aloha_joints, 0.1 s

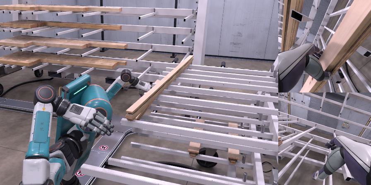R joints 134 66 -22 129 110 -115 83, 333 -231 523, 33 38 -86, 94 -13 30, 93, tips 15 -10 122, 21 103 119, 4 105 123, -13 105 119, -28 102 98. L joints -36 50 109 117 87 -87 -28, 282 620 311, 20 39 -90, -98 7 -18, 58, tips 15 -16 123, 21 -92 122, 4 -87 123, -12 -88 119, -28 -89 104. Torso joints 91. Camera 745 -1036 1008, -28 89 -36, 95 31 1
[-0.629, 0.869, 1.910, 2.049, 1.524, -1.518, -0.487, 0.62, 0.015, -0.016, 0.123, 0.021, -0.092, 0.122, 0.004, -0.087, 0.123, -0.012, -0.088, 0.119, -0.028, -0.089, 0.104, 2.342, 1.149, -0.377, 2.249, 1.917, -2.002, 1.445, 1.00, 0.015, -0.010, 0.122, 0.021, 0.103, 0.119, 0.004, 0.105, 0.123, -0.013, 0.105, 0.119, -0.028, 0.102, 0.098, 0.091]

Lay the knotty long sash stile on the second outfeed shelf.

[-0.635, 0.940, 1.834, 2.042, 1.462, -1.453, -0.422, 0.46, 0.016, -0.053, 0.110, 0.020, -0.075, 0.123, 0.004, -0.079, 0.122, -0.012, -0.083, 0.119, -0.027, -0.089, 0.104, 2.340, 1.152, -0.375, 2.249, 1.919, -2.001, 1.443, 1.00, 0.015, -0.010, 0.122, 0.021, 0.103, 0.119, 0.004, 0.105, 0.123, -0.013, 0.105, 0.119, -0.028, 0.101, 0.098, 0.091]
